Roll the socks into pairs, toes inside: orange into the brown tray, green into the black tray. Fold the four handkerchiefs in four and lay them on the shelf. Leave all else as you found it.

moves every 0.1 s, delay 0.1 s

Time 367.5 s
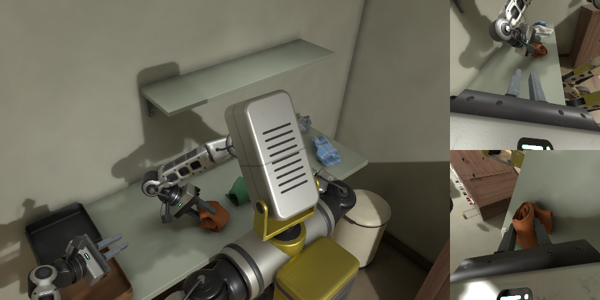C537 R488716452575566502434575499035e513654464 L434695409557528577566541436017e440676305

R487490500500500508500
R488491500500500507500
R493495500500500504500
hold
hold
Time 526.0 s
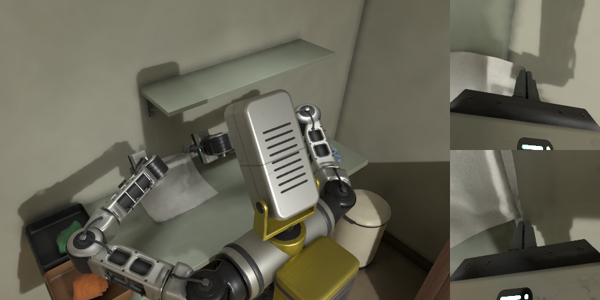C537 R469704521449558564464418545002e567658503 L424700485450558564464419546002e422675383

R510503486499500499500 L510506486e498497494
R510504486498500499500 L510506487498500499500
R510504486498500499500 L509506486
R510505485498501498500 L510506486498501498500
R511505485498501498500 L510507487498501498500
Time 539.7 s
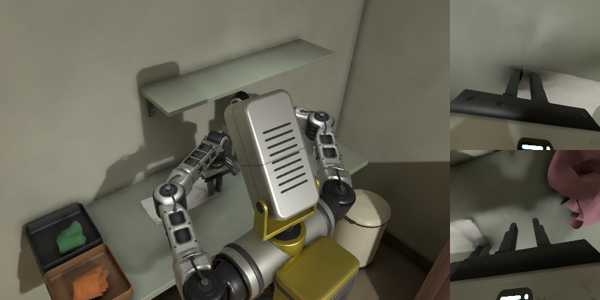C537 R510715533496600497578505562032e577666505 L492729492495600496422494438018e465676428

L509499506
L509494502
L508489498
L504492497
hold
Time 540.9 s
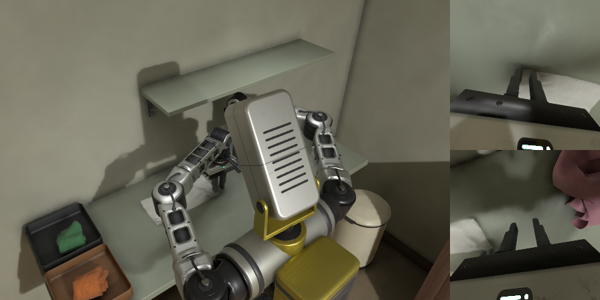C537 R504716530497600497578504562032e573666505 L492722486497600503421499438021e456674423

R469505479501500499500 L480482470509501497500
R469504479502500499500 L478484472509501497505e458494467
R470504478502500499500 L476489474508500496500
R469503477502500499500 L474494476507500495500
R468502477502500501500 L473498478505501493500
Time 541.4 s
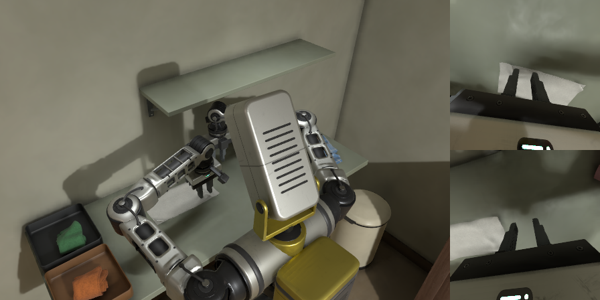C537 R489719519499600500578500562032e558664502 L481715472503598518421514440026e434674404

R468501477503500502500 L473499479504501492503
R469501477503500502500 L473500479504500491500
R468501476503500503500 L473500479504501491500
R468501476503500503500 L472500480504501491500
R468500477503500502500 L472500480504501490504
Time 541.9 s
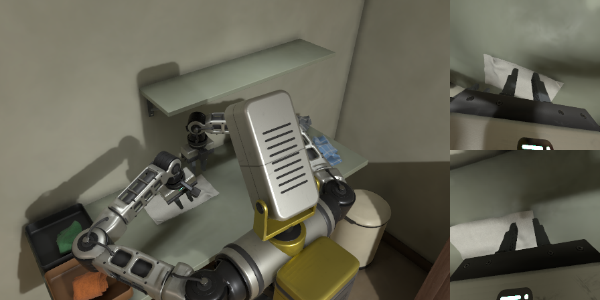C537 R470719504495600506579500562032e544664497 L464714459520594528425533443029e421681382

R468500476503500502500 L472500480504501490500
R467501475503500503500 L471501481504501491500
R467501475503500503500 L470501483503500491500
R468500475503500503500 L469501483503500491504e497503466
R468500474503500503500 L469501484504501491500
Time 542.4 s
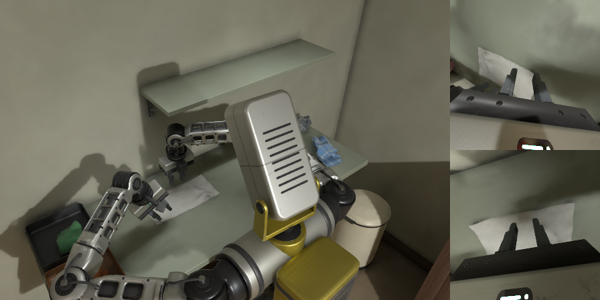C537 R454720491492599511579500562032e529664488 L450714450535587534431549447037e418686360

R467500474503500502500 L468501485504501491500
R467501474503500502500 L467502486504501491500
R469501474503500503500 L467503487504500491503
R474500478 L472502490503500493500
R482500485502499501500 L480502494502501495500
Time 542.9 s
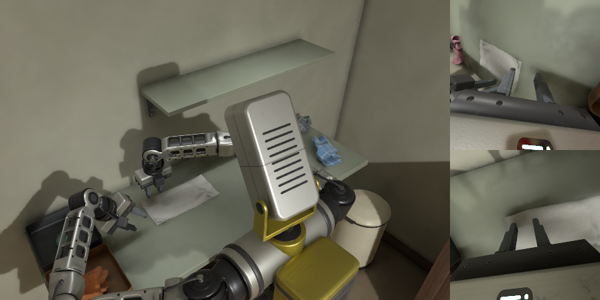C537 R435720475487598516579500562032e514666472 L430715441551576541441565453040e419689350

R491500493 L490501497
R497500498501500501500
hold
hold
R500504501
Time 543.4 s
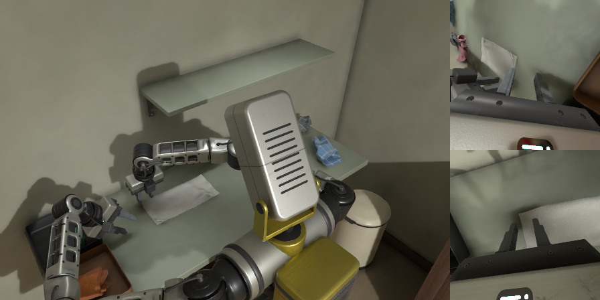C537 R433720473486597518578500562032e512666469 L428715440553574541442567454040e419689349

R499508502499500499500
R498514503499501497500
R498517502
R498515502500500498500
R499510502500500498500
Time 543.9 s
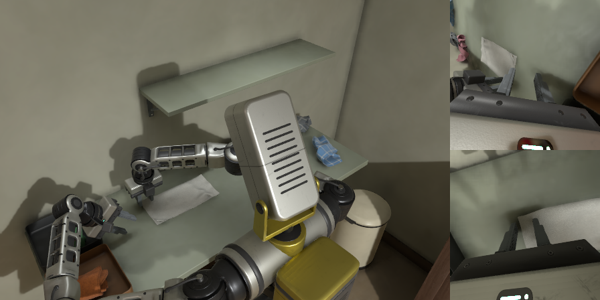C537 R432726475489598517579498561032e510671465 L428716440553574541442567454040e419689350

R499505501
hold
R500500500
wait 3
R500501500
hold
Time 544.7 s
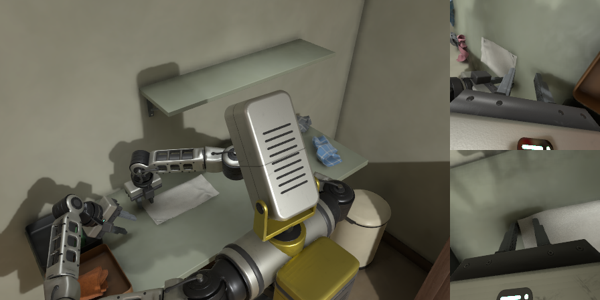C537 R431728475491598517579497561032e509672464 L428715440553574541442567454040e419689350

hold
R500501500
hold
R500501500500500500496
hold
R501501501500500500493
hold
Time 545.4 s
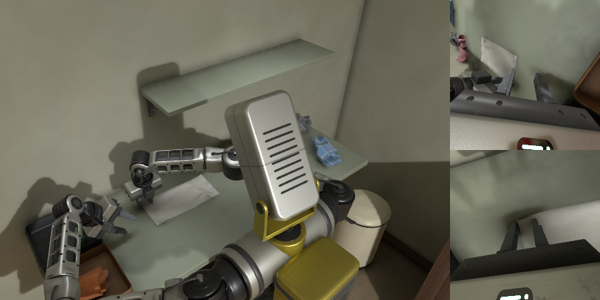C537 R432728475491598517579497561024e509672464 L428715440553574541442567454040e419689350

R502501501499500500496
R502501501
R502501501500500500496
R501501502
R501501502500500500496
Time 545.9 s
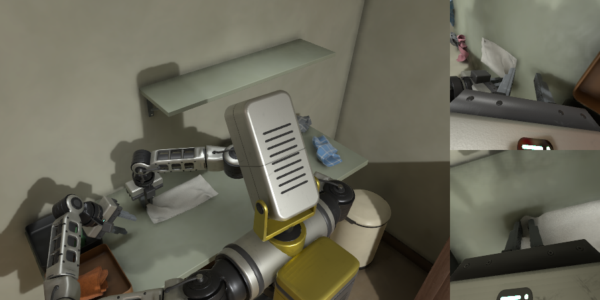C537 R432728475491598517579497561016e510672466 L428715440553574541442567454040e419689350

R502501501
R502501501500500500496
R502501502
R501502502500500500497
R501502502
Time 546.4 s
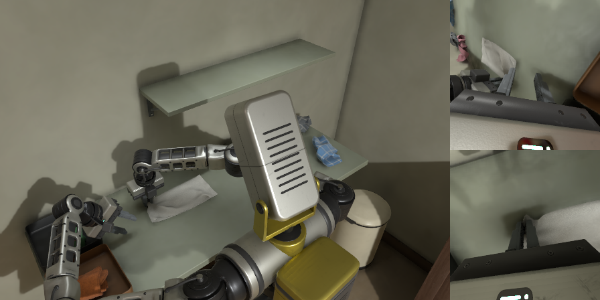C537 R433728476490598517579497561003e511672467 L428715440553574541442567454040e419689350

R502502501
hold
R502501502
hold
hold
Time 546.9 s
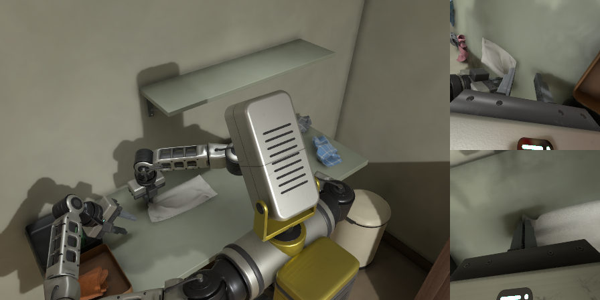C537 R434728477490598517579497561003e511671469 L428715440553574541442567454040e419689350

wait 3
R500502500
hold
hold
R500501500498499501500 L501500503
R501499501496499504500 L503500507501500499500
R501496501494498507500 L504500511
R500494500493498508500 L504500513501499499500
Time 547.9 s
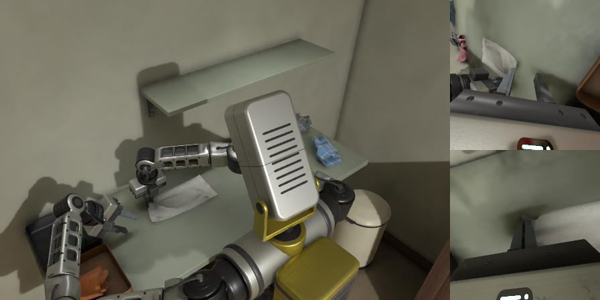C537 R434728477486598513578503562002e515671474 L429715442553574542442568454040e419690352

R500494500492498508500 L505500513501499499500
R500494500491498509500 L505501513501500499500
R500494500491498509500 L505501513501500499500
R501495500491498509500 L505501513501500499500
R501495499491498509500 L505503512501500499500
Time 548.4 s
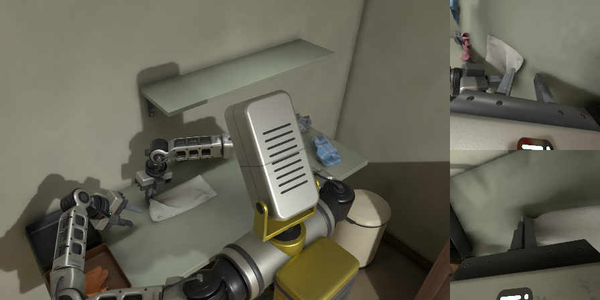C537 R434725477470595496573526563002e524672485 L431716449554572543444570455040e419691358

R501495500491499508500 L505505512
R500495500491499508500 L504507512
R501495500491498509500 L504508512501500499497
R501494500491498509500 L505508511
R501495500491498509500 L504508510
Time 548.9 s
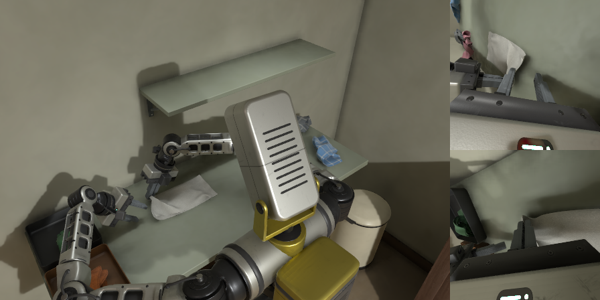C537 R435721477454586477564550558002e532677492 L434719457556570544445571456037e419694363

R500496500491498509500 L504509510
R501496500491499508500 L504510510
R501497500493499506500 L503508508
R500498500495499505500 L501506505
R500499500
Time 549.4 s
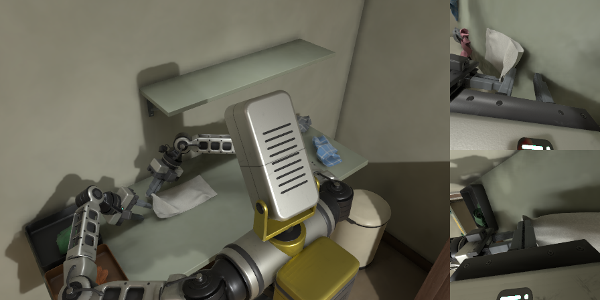C537 R435719477445576465556565552002e538683495 L436724461556570544445571456037e420696367

L501501500
Le499496499
L500500500
hold
hold
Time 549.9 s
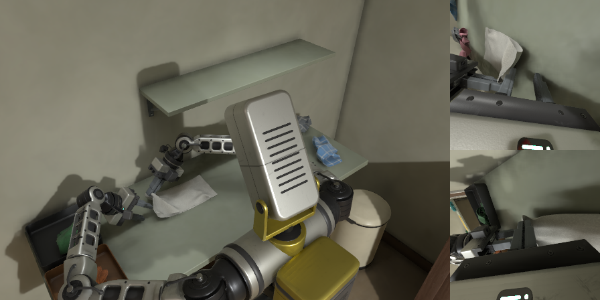C537 R435719477444574464555566551002e538683496 L436724461556570544445571456037e420695367

hold
L499497497499500501500
L498494494498500502500
L498490492498500503500
L499488491497500504500
